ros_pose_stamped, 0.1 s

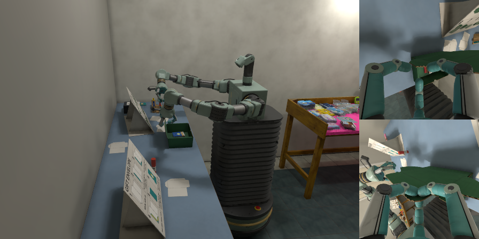R 602 -99 267, 4 77 -64, -59 -50 -63, 3, tips 0 -10 129, 7 2 128, -9 5 129. L 605 159 220, 14 -46 -88, 41 -78 47, 36, tips 0 26 133, 22 -13 133, -22 -13 133. Base. Camera 710 1680 896, -12 -91 -40, -99 13 0
right_pose: {position: {x: 0.6019, y: -0.0985, z: 0.2674}, orientation: {x: -0.858, y: 0.292, z: 0.115, w: 0.407}}
right_gripper: {position: 0.0028}
right_thumb: {thumb_x: 0.0000, thumb_y: -0.0102, thumb_z: 0.1292}
right_index: {index_x: 0.0071, index_y: 0.0016, index_z: 0.1278}
right_middle: {middle_x: -0.0092, middle_y: 0.0055, middle_z: 0.1293}
left_pose: {position: {x: 0.6050, y: 0.1586, z: 0.2202}, orientation: {x: 0.943, y: 0.222, z: 0.014, w: 0.248}}
left_gripper: {position: 0.0357}
left_thumb: {thumb_x: 0.0000, thumb_y: 0.0261, thumb_z: 0.1327}
left_index: {index_x: 0.0225, index_y: -0.0128, index_z: 0.1326}
left_middle: {middle_x: -0.0223, middle_y: -0.0126, middle_z: 0.1326}
base: {forward: 0.0000, left: 0.0000, turn_left: 0.000}

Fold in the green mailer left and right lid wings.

right_pose: {position: {x: 0.6018, y: -0.0990, z: 0.2674}, orientation: {x: -0.858, y: 0.292, z: 0.115, w: 0.407}}
right_gripper: {position: 0.0000}
right_thumb: {thumb_x: 0.0000, thumb_y: -0.0012, thumb_z: 0.1242}
right_index: {index_x: -0.0059, index_y: -0.0025, index_z: 0.1198}
right_middle: {middle_x: 0.0068, middle_y: -0.0046, middle_z: 0.1168}
left_pose: {position: {x: 0.6047, y: 0.1584, z: 0.2203}, orientation: {x: 0.943, y: 0.222, z: 0.014, w: 0.247}}
left_gripper: {position: 0.0359}
left_thumb: {thumb_x: 0.0000, thumb_y: 0.0259, thumb_z: 0.1324}
left_index: {index_x: 0.0225, index_y: -0.0127, index_z: 0.1327}
left_middle: {middle_x: -0.0228, middle_y: -0.0126, middle_z: 0.1324}
base: {forward: 0.0000, left: -0.0001, turn_left: 0.000}
